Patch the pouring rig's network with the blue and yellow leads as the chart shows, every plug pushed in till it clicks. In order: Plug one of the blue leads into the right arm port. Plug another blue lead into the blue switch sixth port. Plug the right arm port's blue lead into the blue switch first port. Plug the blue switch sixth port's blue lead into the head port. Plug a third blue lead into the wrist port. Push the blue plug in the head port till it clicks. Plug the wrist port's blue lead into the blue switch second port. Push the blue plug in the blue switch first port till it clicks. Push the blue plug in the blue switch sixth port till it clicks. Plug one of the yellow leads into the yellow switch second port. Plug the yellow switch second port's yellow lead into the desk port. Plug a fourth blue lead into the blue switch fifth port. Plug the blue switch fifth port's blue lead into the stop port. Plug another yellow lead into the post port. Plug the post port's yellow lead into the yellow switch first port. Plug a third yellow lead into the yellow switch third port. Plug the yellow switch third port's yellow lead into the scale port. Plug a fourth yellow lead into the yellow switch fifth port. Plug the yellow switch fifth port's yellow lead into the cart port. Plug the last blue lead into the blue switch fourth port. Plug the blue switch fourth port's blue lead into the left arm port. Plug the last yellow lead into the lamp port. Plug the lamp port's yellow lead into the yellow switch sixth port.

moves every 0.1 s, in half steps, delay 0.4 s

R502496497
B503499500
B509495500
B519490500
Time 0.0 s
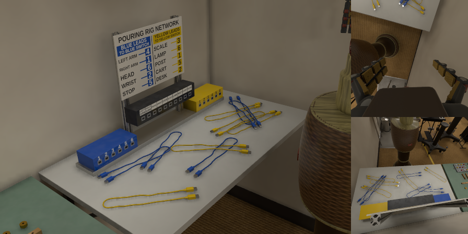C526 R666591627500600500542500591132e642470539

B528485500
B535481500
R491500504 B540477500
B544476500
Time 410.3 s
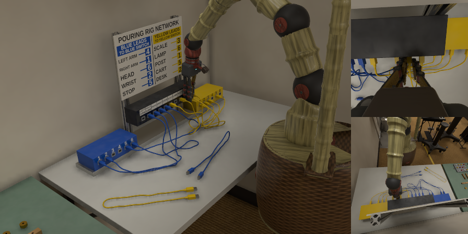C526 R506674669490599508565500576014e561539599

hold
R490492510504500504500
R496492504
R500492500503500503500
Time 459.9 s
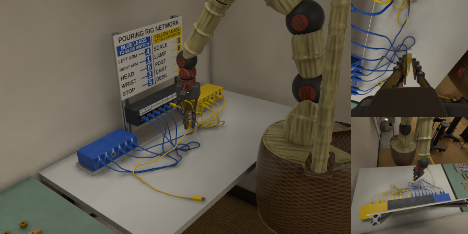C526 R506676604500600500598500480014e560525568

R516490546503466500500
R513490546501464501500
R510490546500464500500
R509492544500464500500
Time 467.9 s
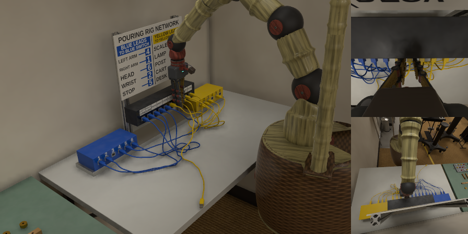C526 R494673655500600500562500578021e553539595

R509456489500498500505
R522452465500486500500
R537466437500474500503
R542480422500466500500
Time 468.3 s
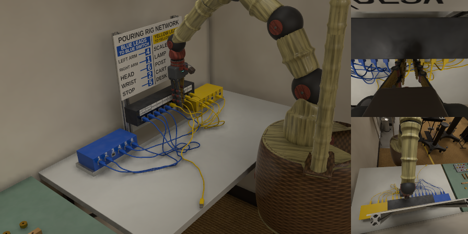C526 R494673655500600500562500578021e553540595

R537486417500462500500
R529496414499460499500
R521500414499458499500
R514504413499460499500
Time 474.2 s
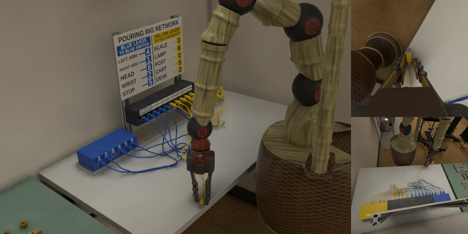C526 R512706518500600500401500514023e543537525

hold
hold
hold
hold
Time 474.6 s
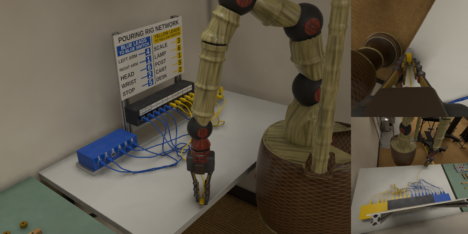C526 R512706518500600500401500514015e543538525

hold
hold
hold
R501480507
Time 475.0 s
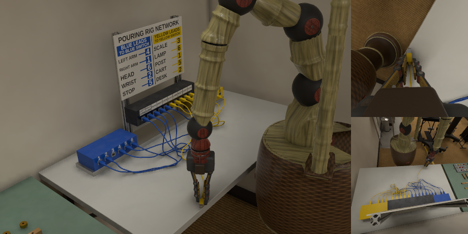C526 R512706518500600500401500514014e543538525

R501462516500504500500
R505444526500508500500
R513436534500512500500
R517432539500514500500
R522434543501516499500
R521438546501518499500
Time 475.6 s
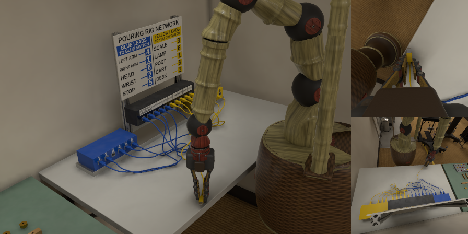C526 R511703519500600499401500515014e545535526

R524440549501522499500
R527444552501524499500
R528446553501524499500
R530450555501524499500
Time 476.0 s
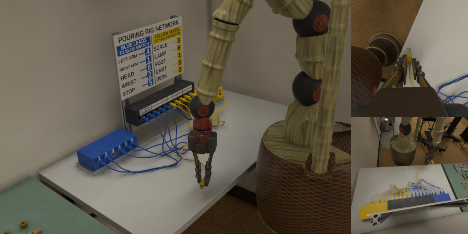C526 R514690527500600499403500524014e557525533

R532454557501526499500
R535460560501528499500
R535464563503528500500
R538468563501528499500
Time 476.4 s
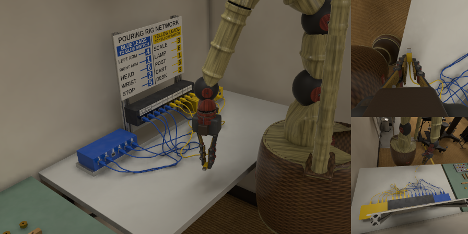C526 R519679537500600499408500539014e570518538

R539470562501528499500
R544472561501528499500
R547472561503530500500
R549476561503530497500
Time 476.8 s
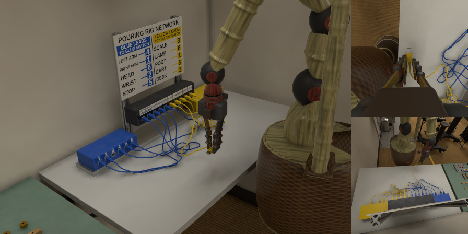C526 R525671549499600499417500556014e581514542

R551478562503528497500
R551480562503528497500
R551480562501530499500
R551484562501530499500
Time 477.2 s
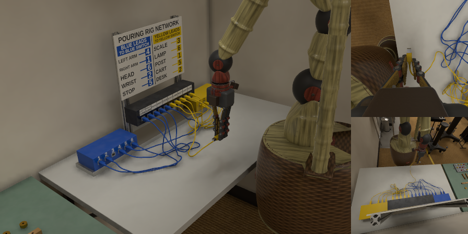C526 R533665561499600498430500571014e592511544

R549486564501530499500
R549490564503530497500
R548492565503530497500
R548496565503530497500
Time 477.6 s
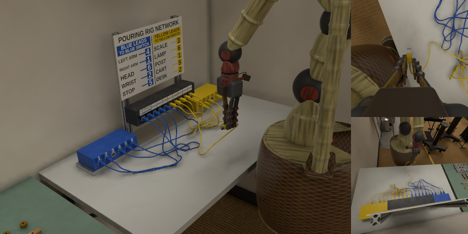C526 R543661573499600499446501584014e599510543

R546498566501530499500
R546500566501530499500
R546502566503530497500
R546502566503532497500
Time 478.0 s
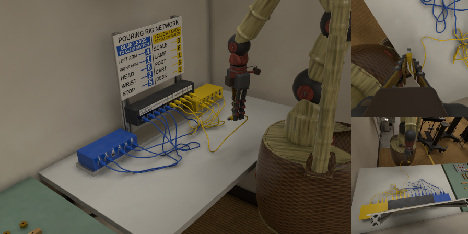C526 R552659586499600499464501593014e602509543

R545500565503532497500
R545500568500532497500
R545502568500530497500
R545504568501530499500
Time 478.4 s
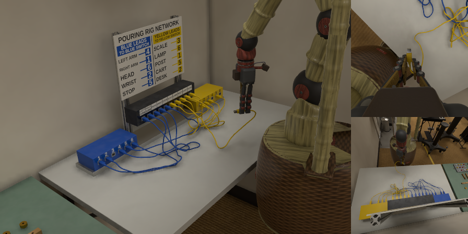C526 R561660600498600499485501599014e601510547

R544504566503530497500
R544502566503528497500
R542502568501526499500
R541502569501524499500
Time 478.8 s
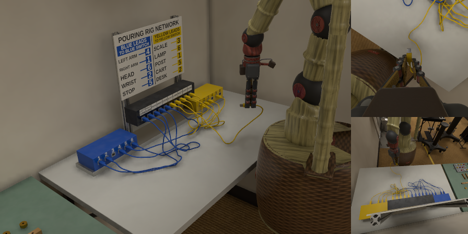C526 R569660614499600499507501600014e599511554

R538504569501524499500
R536506570501522499500
R532506572501518499500
R528508570501516499500
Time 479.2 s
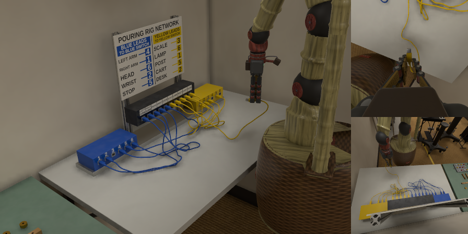C526 R578661627499600499526501597014e599512563

R525510570501516499500
R521514571501516499500
R518516574501516499500
R517518573501514499500
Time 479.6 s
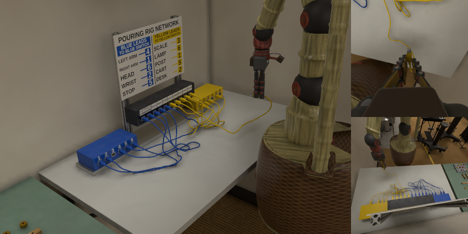C526 R585662642499600499540501591014e600515574

R514518567503512500500
R509510541503508500500
R502502514
hold
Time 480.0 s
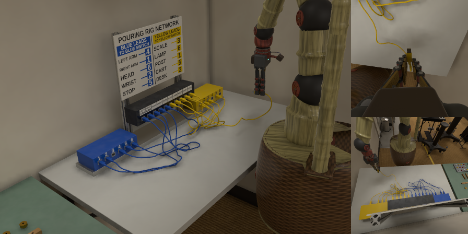C526 R589666657499600499551501586014e600521587

hold
hold
R501498499
hold
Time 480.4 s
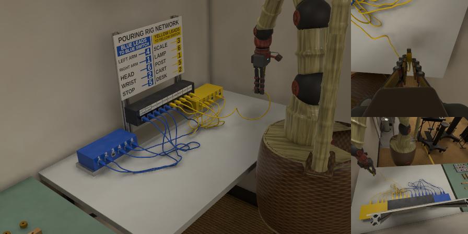C526 R591669667499600499556501583014e600525594

R502498496
hold
hold
R500496497
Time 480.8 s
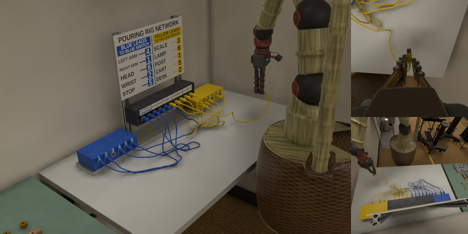C526 R591669667499600500556501583014e600525594

hold
hold
hold
hold
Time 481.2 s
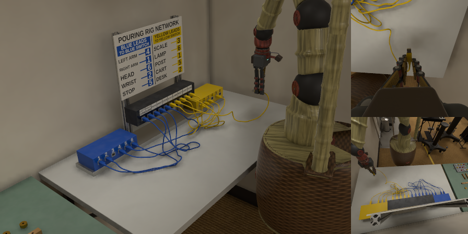C526 R591669667499600500556501583014e600525594

R504506527501504499500
R506518555501508499500
R505526572500510500500
R501528571501508501500
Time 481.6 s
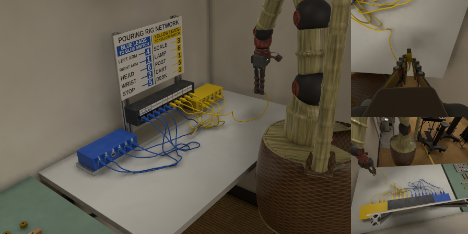C526 R590669667499600500556501583014e600525594

R494528566503508500500
R488530563503506500500
R480532560
R474534557503502500500
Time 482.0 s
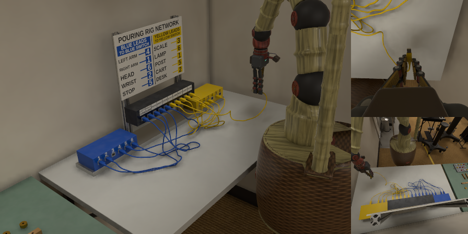C526 R591673678500600499560501580014e600530602

R467534556503502500500
R463534554503502500500
R459532553501502501500
R456532550501502501500
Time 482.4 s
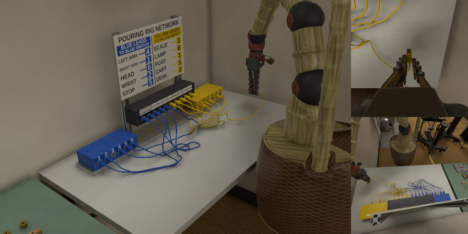C526 R588680692500600499563501578014e598539614

R453528550
R451526547503502500500
R446522545
R442520541
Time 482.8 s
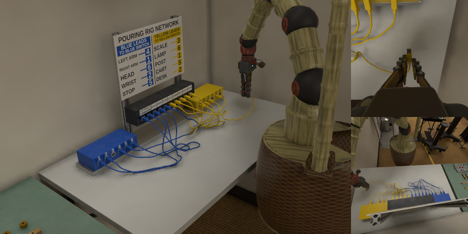C526 R580688703500600499564501577014e594549623

R439510544
R444504542
R454500536
R470498523
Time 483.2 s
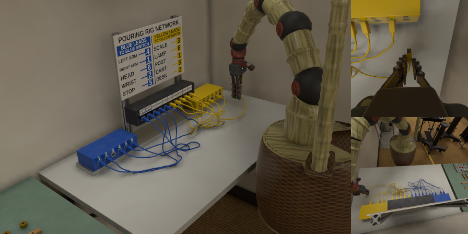C526 R569694713500600500565500576014e588560630

R484496512
hold
hold
hold
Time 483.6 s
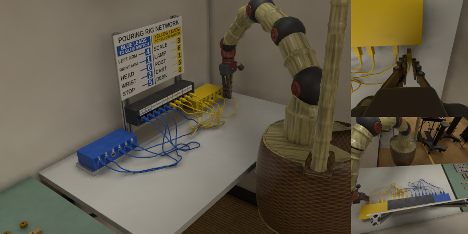C526 R558696721500600500565500576014e582569635

hold
hold
R502494496
hold
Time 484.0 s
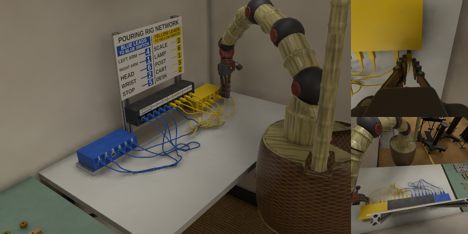C526 R557696723500600500565500576014e581571635

hold
hold
hold
hold
hold
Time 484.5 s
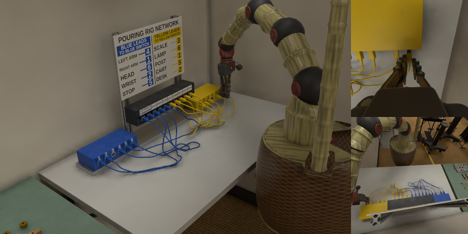C526 R557696722500600500565500576014e581570635

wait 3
R499496499
R499496499500502500500
R497496500
R497496500
R497496500
R497496500
R496496501
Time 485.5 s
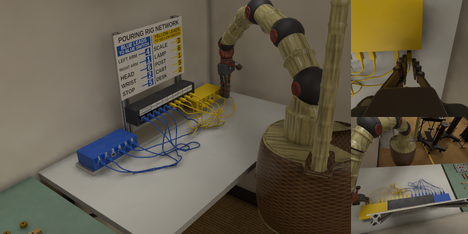C526 R557696723500600500565500576014e581571635

R494496503
R493496504
R493496504
hold
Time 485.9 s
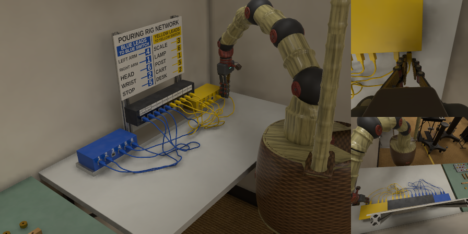C526 R556696723500600500566500576014e580571636

R496496501
hold
hold
hold
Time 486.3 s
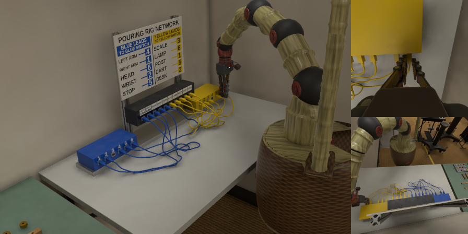C526 R555696724500600500566500576014e580573636

R494496503
R493496504
R490496507503498503500
R487498510
R486498508503500503500
R486496508503500503500
R486496511504500504500
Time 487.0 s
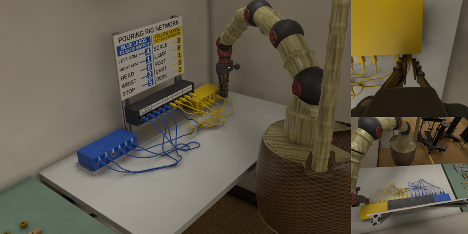C526 R555696724500600500566500575014e579573636

R484496512
R484496512
hold
hold
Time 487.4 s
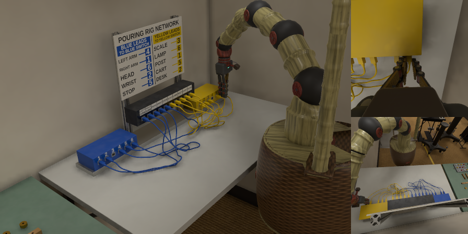C526 R554696725500600500565500576014e579575637

R490496507
R494494503504500502500
R500494497
R504494493501500501500
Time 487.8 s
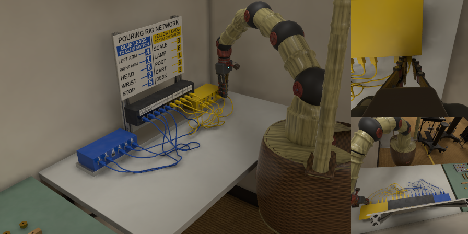C526 R554696725500600499565501576014e579576637

hold
R504494493500500500500
hold
hold
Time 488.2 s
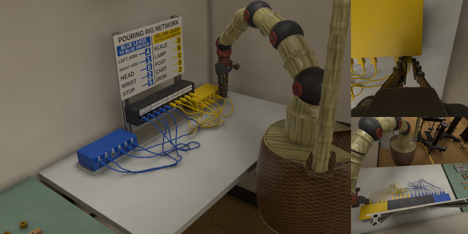C526 R554696725500600500565500576014e579574637

R502494496
R499494499500500500514
R499494499500500500507
hold
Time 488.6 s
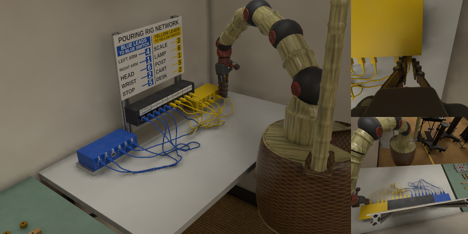C526 R554696725500600500565500576014e579573636

hold
hold
hold
hold
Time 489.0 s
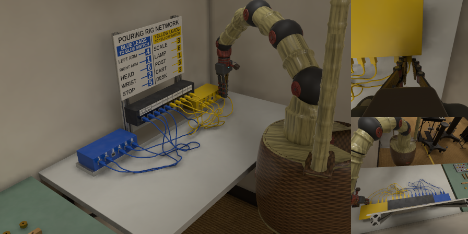C526 R554696725500600500565500576014e579573636

hold
hold
hold
R503476494
R507454490500500500508
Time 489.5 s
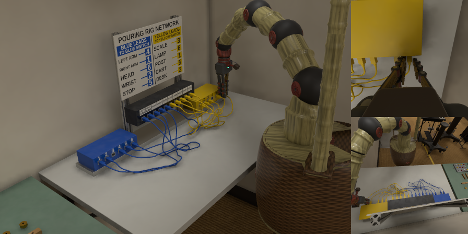C526 R554696725500600500565500576021e579573636

R517428483
R529420472500500500525
R541420464
R548428457500500500537
R551432455
R551432455499500501539
